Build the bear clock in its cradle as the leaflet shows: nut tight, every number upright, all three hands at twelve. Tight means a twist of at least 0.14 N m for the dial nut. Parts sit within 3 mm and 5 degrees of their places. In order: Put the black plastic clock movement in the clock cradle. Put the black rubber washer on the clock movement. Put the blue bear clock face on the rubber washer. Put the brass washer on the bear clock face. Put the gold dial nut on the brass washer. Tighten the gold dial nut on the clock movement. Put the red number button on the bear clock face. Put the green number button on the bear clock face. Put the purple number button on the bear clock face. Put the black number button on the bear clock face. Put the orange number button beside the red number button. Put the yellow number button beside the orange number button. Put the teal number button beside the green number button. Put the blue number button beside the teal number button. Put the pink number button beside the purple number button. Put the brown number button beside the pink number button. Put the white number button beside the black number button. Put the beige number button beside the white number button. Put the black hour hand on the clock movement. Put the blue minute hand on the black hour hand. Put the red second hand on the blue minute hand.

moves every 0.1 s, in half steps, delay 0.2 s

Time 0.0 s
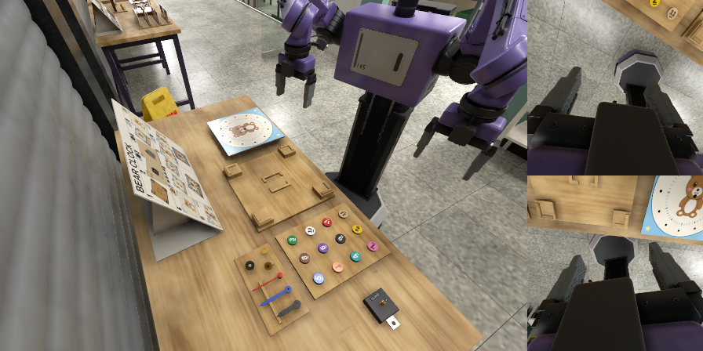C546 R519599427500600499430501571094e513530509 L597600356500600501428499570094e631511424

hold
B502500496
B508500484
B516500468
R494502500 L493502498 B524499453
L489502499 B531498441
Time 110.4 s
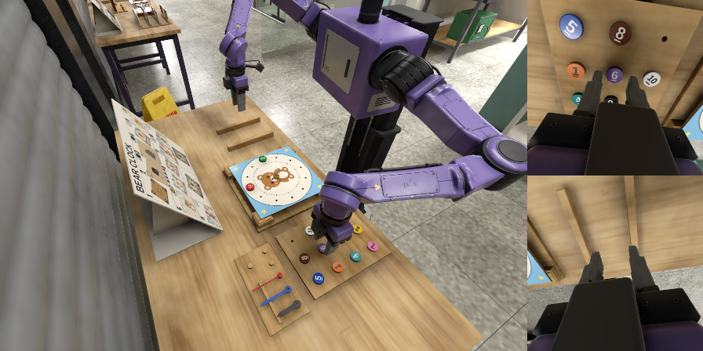C546 R473630467500600499454501589040e493540541 L536652334500600501458499591037e618592347

L500524500
L500514500500498500500
hold
hold
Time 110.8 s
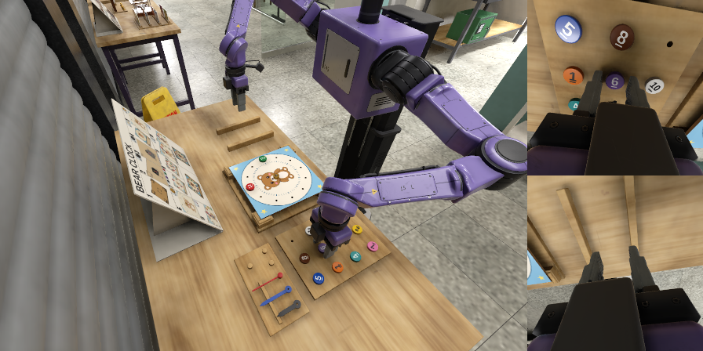C546 R473630467500600499454501589040e493540541 L536656334500600501457499590037e618592347

hold
L500500500500500500484
hold
hold
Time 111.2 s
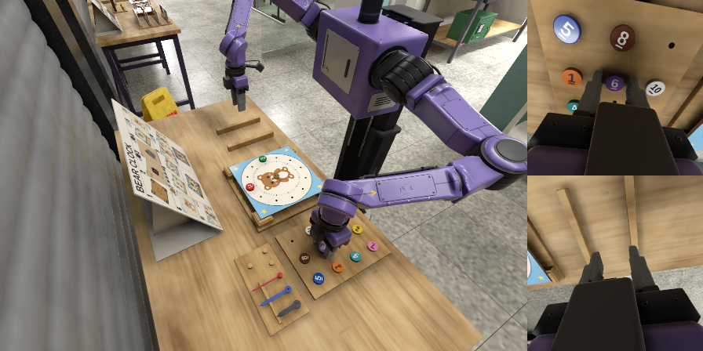C546 R473630467500600499454501589040e493540541 L536657334500600501456499590037e618591347

hold
L501488502
L500466503500500500490
L499444511
L495430525
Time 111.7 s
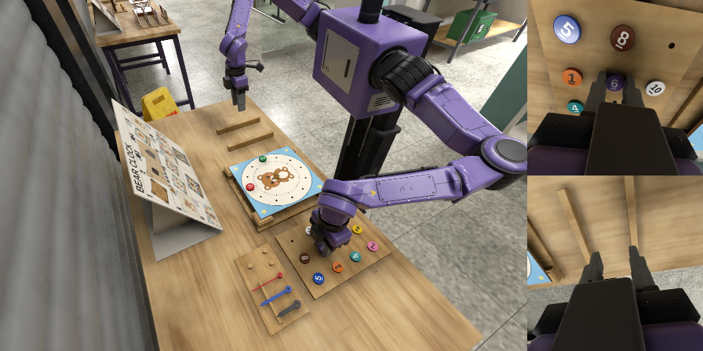C546 R473630467500600499454501589040e493540541 L536657334500600501456499590026e618591347

L494436551
L490454583
L489476610500498500500
L488490624
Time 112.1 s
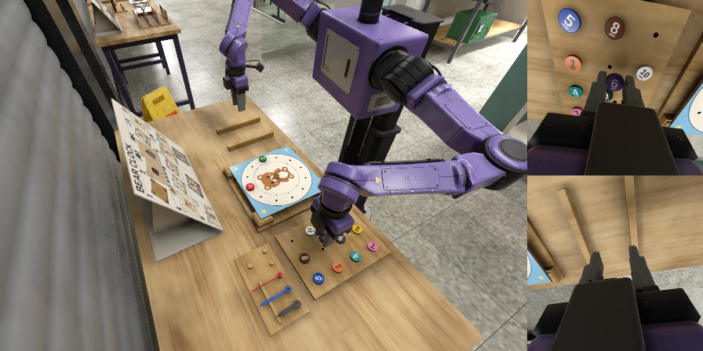C546 R473630467500600499454501589040e493540541 L535646338500600501456499590026e618591347

L489496628
L489498628502498499500
L489498628
L488498630503498500500
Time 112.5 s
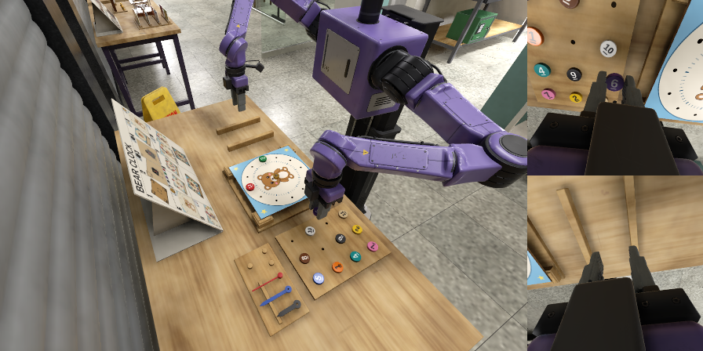C546 R473630467500600499454501589040e493540541 L533643354500600500455500589026e616588346

L488500630503498500500
L489502628e406404492
L488502624501498502500
L486504624501498502500
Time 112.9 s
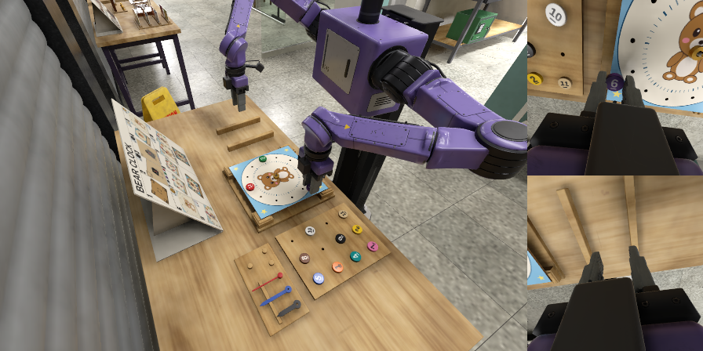C546 R473630467500600499454501589040e493540541 L531643379501600500454500589026e605576343

L488512611
L491524587
L494528558
Le467502508
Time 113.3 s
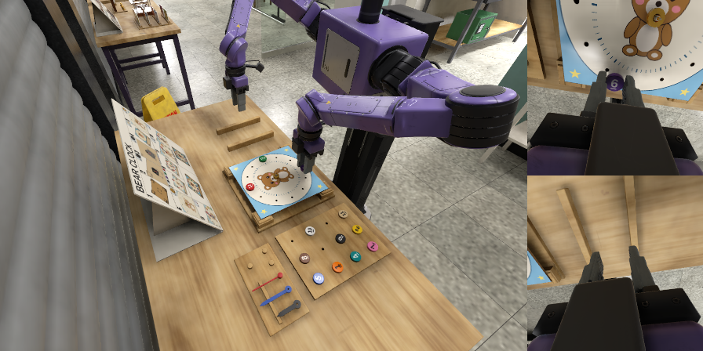C546 R473630467500600499454501589040e493540541 L529644399501600500453501588026e585559345

L498510510
hold
hold
hold
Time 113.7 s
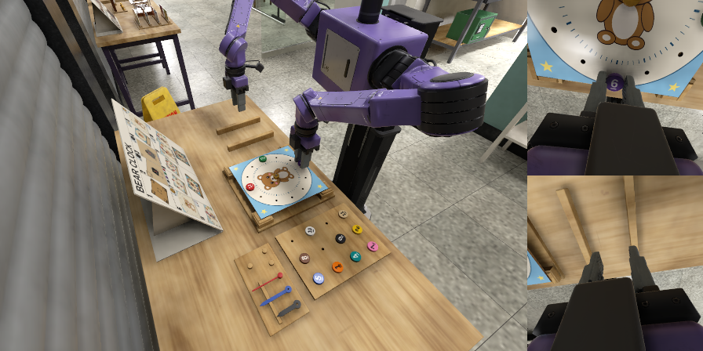C546 R473630467500600499454501589040e493540541 L528647407500600501453500588026e576557347

L499502498500498500500
L497506497
L496506495
L497506497
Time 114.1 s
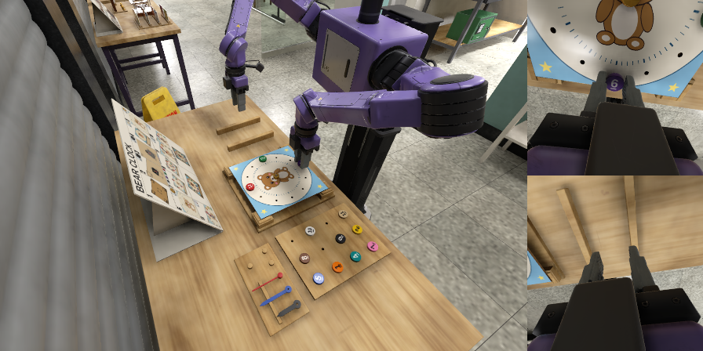C546 R473630467500600499454501589040e493540541 L528647407500600501453499588026e576557347

L499506498
L500510500
L500514500
L498518501
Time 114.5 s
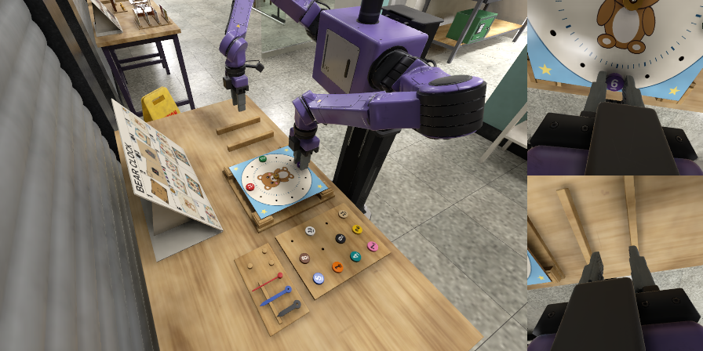C546 R473630467500600499454501589040e493540541 L527649406500600501452499588026e576558347

L498514501
hold
L498506501
L497502500
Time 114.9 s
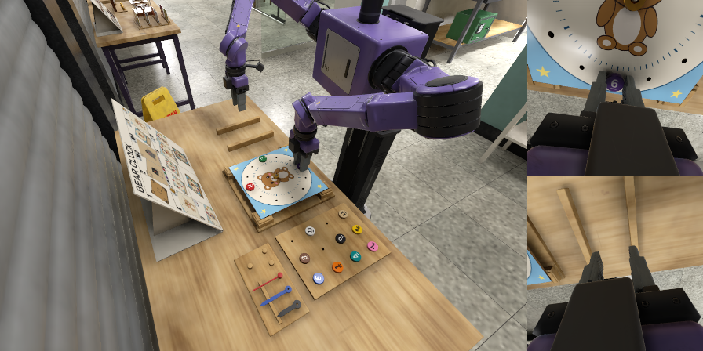C546 R473629467500600499454501589040e493540541 L527650406500600501452499588026e574558347

hold
hold
hold
L498502501500500500515
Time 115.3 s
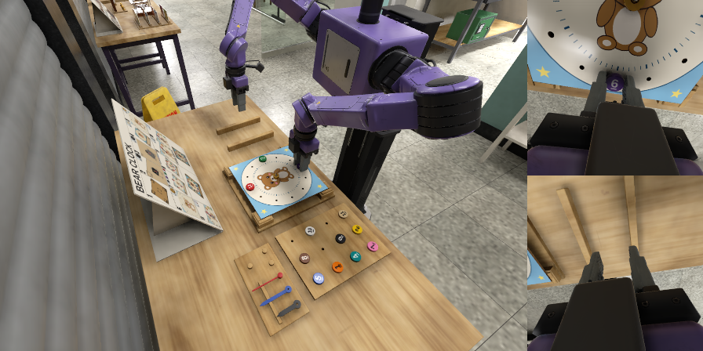C546 R473630467500600499454501589040e493540541 L527650406500600501452499588026e575558347

L498502501500500500511
hold
hold
L500486500
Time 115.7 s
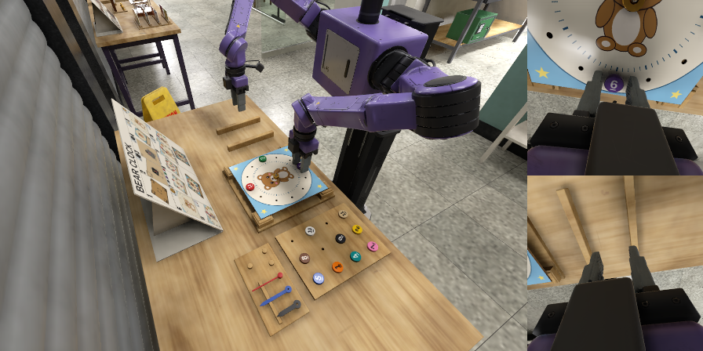C546 R473630467500600499454501589040e493540541 L527651406500600501452499588037e574558347

L499464498
L506450479500498500500
L518456447500494500500e587524478
L529472414500488500500e626560468
